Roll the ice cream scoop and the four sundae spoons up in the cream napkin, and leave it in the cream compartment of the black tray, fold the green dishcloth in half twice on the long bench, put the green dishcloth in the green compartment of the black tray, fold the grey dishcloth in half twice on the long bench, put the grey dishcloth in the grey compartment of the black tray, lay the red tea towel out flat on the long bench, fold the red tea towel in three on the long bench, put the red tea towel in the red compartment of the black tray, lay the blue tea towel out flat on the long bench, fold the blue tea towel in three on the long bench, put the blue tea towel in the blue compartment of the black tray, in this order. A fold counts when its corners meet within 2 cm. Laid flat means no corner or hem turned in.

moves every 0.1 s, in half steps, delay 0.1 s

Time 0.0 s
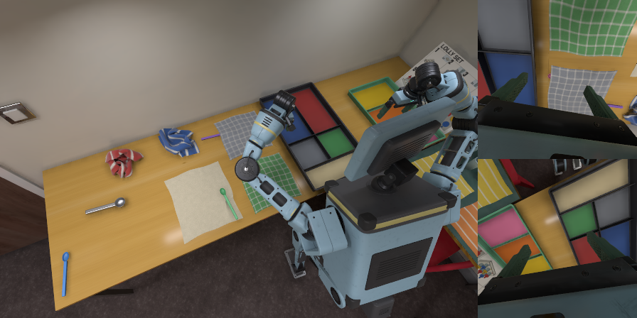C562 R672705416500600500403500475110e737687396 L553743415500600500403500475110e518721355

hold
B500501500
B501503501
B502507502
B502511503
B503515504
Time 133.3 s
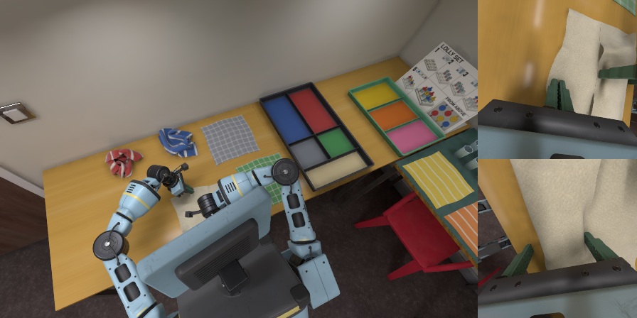C562 R481779319500600501460499591094e550699343 L456778352551586498534477409003e401725281

R507500488498500499495
R506500490
R504500489500500500497
R504500491
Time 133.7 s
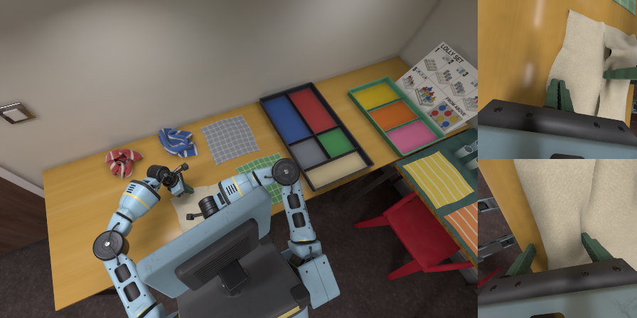C562 R483779316500600500459500591086e550698343 L456778352551586498534477409003e401725281

R503502493
hold
hold
hold
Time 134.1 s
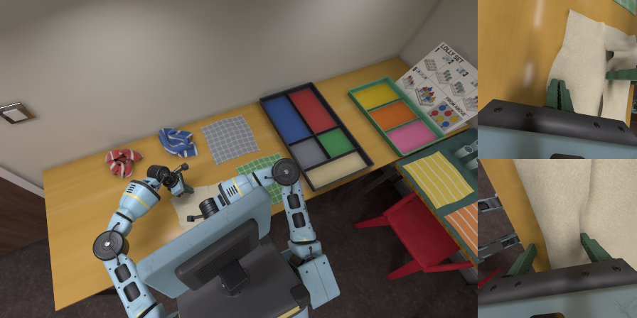C562 R483779315500600500459500591086e550698343 L456778352551586498534477409003e401725281

hold
hold
R499500502500500500497
R498502506
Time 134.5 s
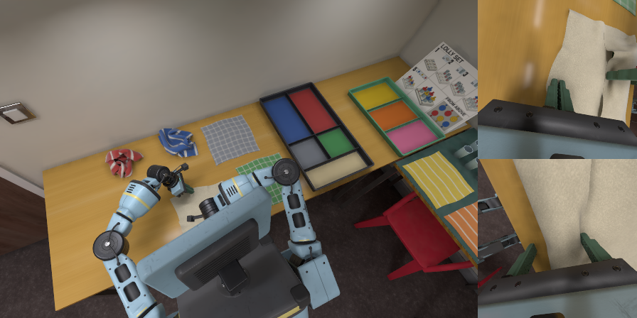C562 R483779315500600500459500591084e550698343 L456778352551586498534477409003e401725281

R497502507498500499497
R498500506
R496500505500500500497
R495500507
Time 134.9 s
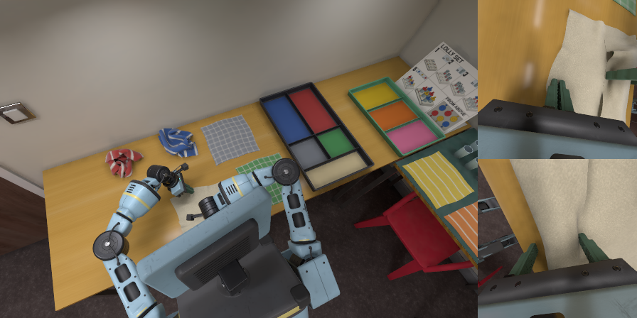C562 R483779316500600500459500591077e550698343 L456778352551586498534477409003e401725281

R497500507500500500497
R498500506
R499500504500500500497
hold
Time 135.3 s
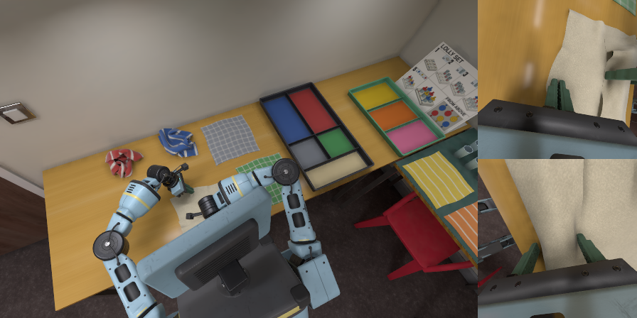C562 R482779317500600500459500591071e550699343 L456778352551586498534477409003e401725281

R500500500500500500497
hold
R500500500500500500497
hold
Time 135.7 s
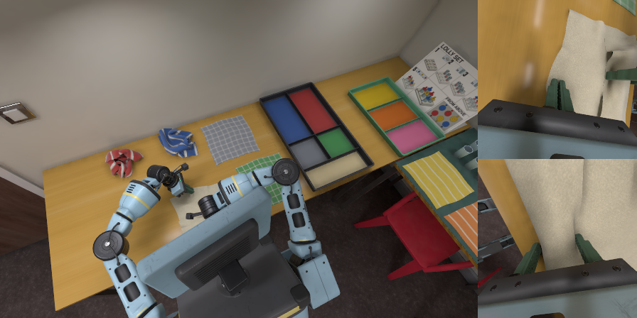C562 R482779317500600500459500591065e550699343 L456778352551586498534477409003e401725281

R500500500500500500497
hold
R500500500500500500497
hold
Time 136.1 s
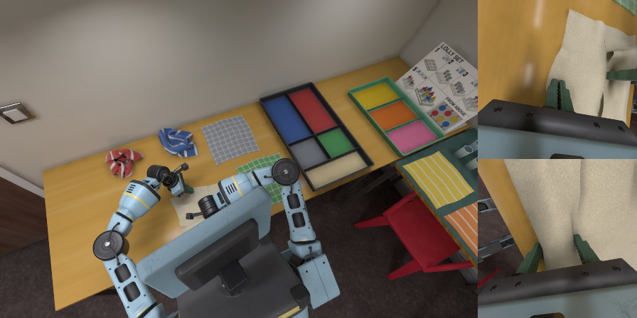C562 R482779317500600500460500591059e550699343 L456778352551586498534477409003e401725281

R499500502500500500497
hold
R500502500500500500497
hold
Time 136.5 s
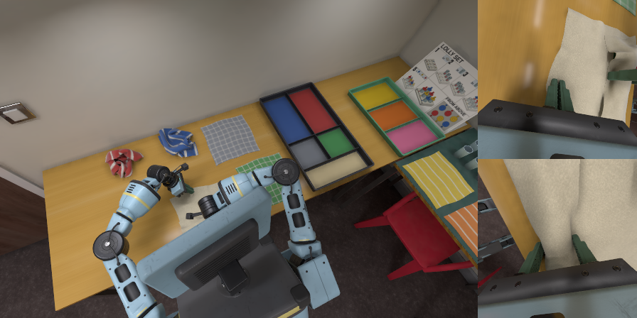C562 R482779317500600500460500591054e550699343 L456778352551586498534477409003e401725281

R500500500500500500497
hold
R499500502500500500497
hold
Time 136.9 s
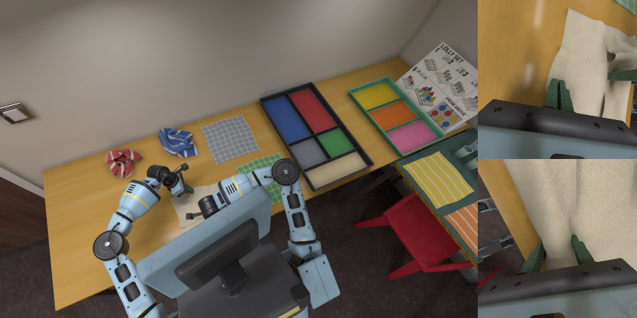C562 R482779317500600500459500591050e550699343 L456778352551586498534477409003e401725281

R500502500500500500497
R500502500
R500502500500500500497
hold
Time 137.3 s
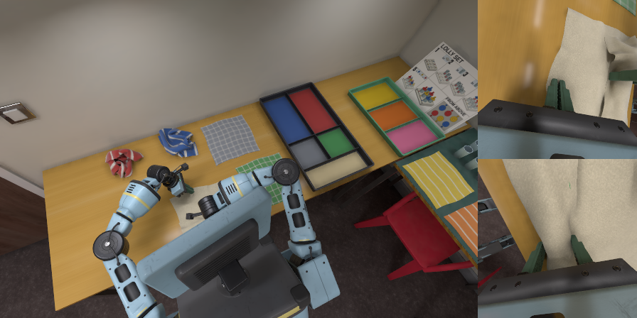C562 R482779317500600500459500591049e550699343 L456778352551586498534477409003e401725281

hold
hold
hold
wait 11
R499502502501500498497
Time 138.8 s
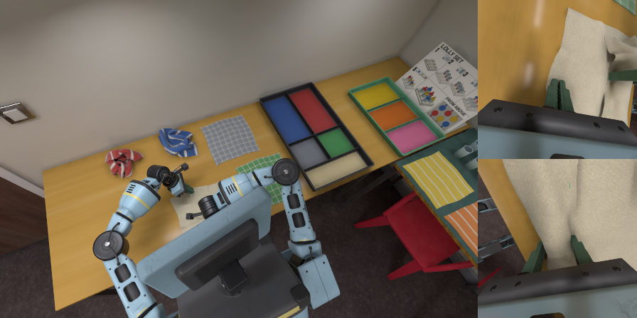C562 R482779317500600500459500591049e550699343 L456778352551586498534477409003e401725281

hold
hold
hold
hold
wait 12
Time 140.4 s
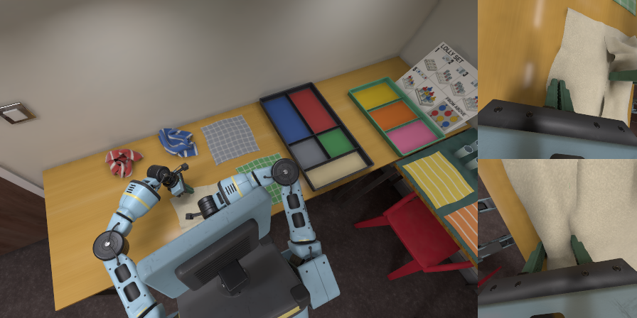C562 R482779317500600500459500591049e549699343 L456778352551586498534477409003e401725281

hold
hold
hold
hold
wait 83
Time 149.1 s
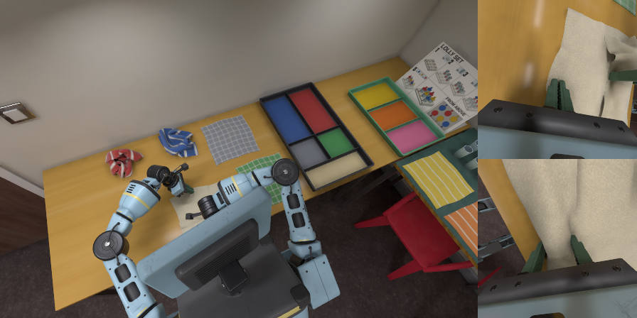C562 R482779317500600500459500591048e549698343 L456778352551586498534477409003e401725281

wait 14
R500500500494500498500 L494500498
R501496498487500495500 L489494496
R501494498479500492500 L485482494
R501492498476500491500 L482472491
